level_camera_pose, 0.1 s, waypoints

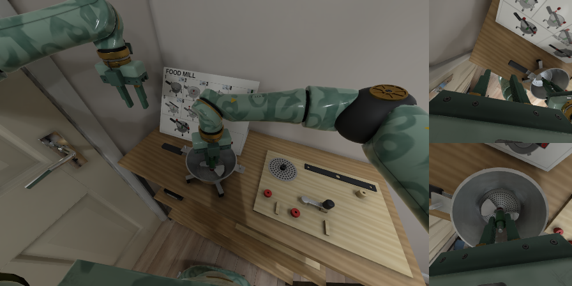R -9 403 297, 0 100 0, 98 0 19, 21. L -247 247 406, 1 100 0, 99 -1 -14, 42. Base. Camera 494, 0 73 69, 100 0 0
R498601324500600500598500519021 L438562352501600500599499486042 B500500500

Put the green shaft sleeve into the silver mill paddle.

R498601325501600500598500520011 L438562351500600500599500486042
